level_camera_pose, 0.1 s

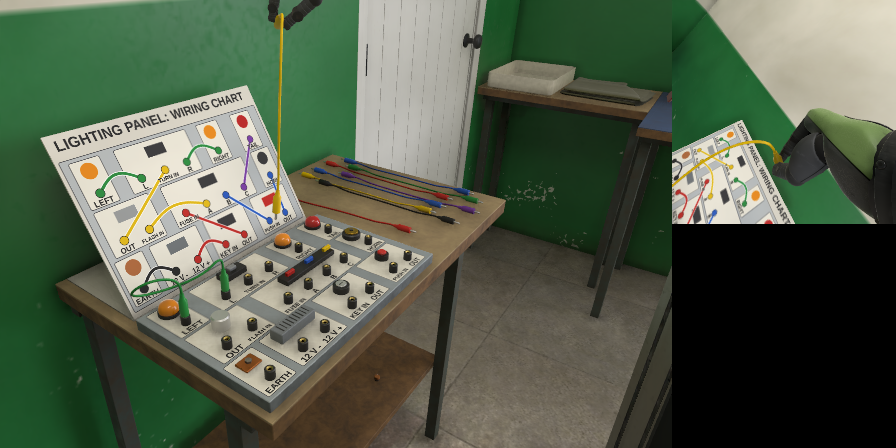R -80 89 826, -48 86 19, -88 -47 -10, 0, tips 17 36 124, 16 56 126, 6 45 63, -10 43 56. Camera 1332, 0 47 88, 100 -1 0
R480522456452586519412453490000t500500500i500500500m500500500r500500500

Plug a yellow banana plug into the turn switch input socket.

R477524451454589503412455484000t503528487i506470485
